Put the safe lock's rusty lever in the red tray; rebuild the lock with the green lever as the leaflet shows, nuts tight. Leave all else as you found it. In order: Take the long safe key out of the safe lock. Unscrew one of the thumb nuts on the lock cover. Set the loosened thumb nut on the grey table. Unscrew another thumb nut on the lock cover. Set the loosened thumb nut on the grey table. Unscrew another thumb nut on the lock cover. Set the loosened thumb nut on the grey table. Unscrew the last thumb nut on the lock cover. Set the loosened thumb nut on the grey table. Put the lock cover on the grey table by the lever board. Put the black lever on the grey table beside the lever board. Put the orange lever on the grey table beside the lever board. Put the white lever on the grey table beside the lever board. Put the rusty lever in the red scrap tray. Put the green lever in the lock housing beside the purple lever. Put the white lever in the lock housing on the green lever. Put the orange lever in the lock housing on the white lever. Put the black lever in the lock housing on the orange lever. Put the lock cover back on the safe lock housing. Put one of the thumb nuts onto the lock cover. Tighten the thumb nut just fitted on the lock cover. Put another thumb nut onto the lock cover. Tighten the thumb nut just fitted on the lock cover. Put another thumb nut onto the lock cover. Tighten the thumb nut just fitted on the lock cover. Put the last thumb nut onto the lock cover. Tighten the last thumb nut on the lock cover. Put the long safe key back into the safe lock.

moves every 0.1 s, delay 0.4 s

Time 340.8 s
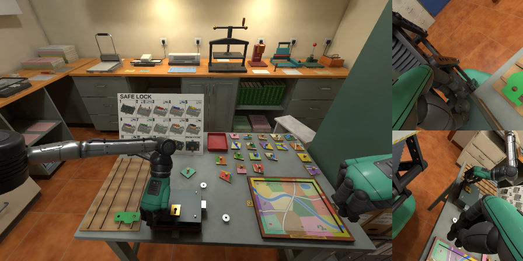C537 R573579289500600500400500508000t515559618i522544622m505540620r490542557l479542551e620574224 L468630315500600500507500600017t515469624i524437625m506439625r490457556l478459551e410553296 E506534

L500499500501463499500
L500500499501463500500
L500500499500463500500
L500500500500463499500
L500500500500464499500e479493476
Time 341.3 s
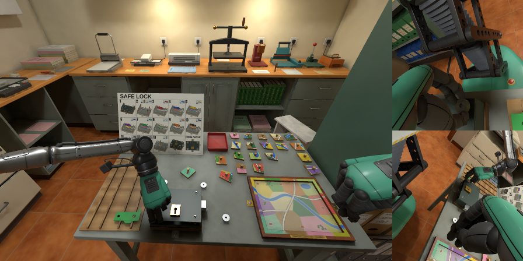C537 R573579289500600500400500508000t515559618i522544622m505540620r490542557l479542551e620574224 L468630315500600500444500583016t515469624i524437625m506439625r490457556l478458551e398552288 E506534

L500500499501464499500e481491477
L500500499501463500500
L500500499500463500500
L500500500500463500500
L500501500500464500500t501488497i499506498m500505498
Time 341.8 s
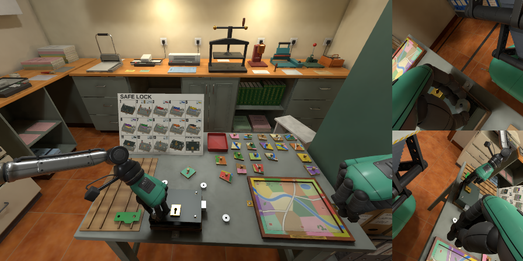C537 R573580289500600500400500508000t515559618i522544622m505540620r490542557l479542551e620574224 L467630316500600500404500529016t515469624i524437625m506439625r490457556l478458551e387550276 E506534

L500501499500465500500
L500501499500465500500
L500501500500466500500
L500501500500466500500
L500501500500464500500
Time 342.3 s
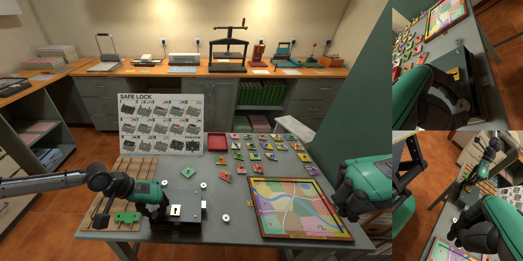C537 R573579289500600500400500508000t515559618i522544622m505540620r490542557l479542551e620574224 L467630315499600500407499464016t514470624i524437625m506439625r490457556l478458551e380547266 E506534

L500501500500463500500
L500500500500462500500
L500500500500462501500
L500501500500462501500
L500501500500463501500
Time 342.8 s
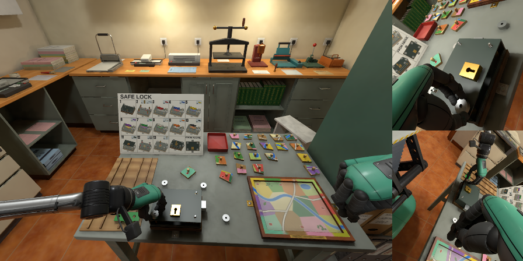C537 R573579289500600500400500508000t515559618i522544622m505540620r490542557l479542551e620574224 L467630315500600499446499416016t514470624i524438625m506439625r490457556l478458551e380551263 E506534

L501501500500463501500e523521525
L501501501500462501500
L500501501500462501500
L500501500499465501500t504487496
L500500500499471502500
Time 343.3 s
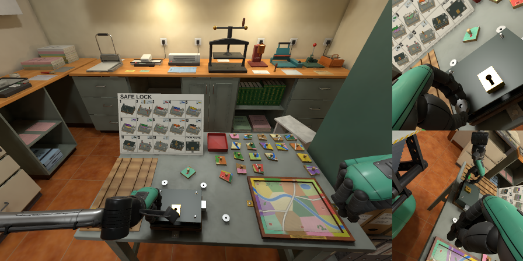C537 R573579289500600500400500508000t515559618i522544622m505540620r490542557l479542551e620574224 L467630315501600500511500401016t513469624i524438625m506439625r490457556l478458551e387561272 E506534

L500500501499479502500
hold
L500500501499497501500
hold
hold
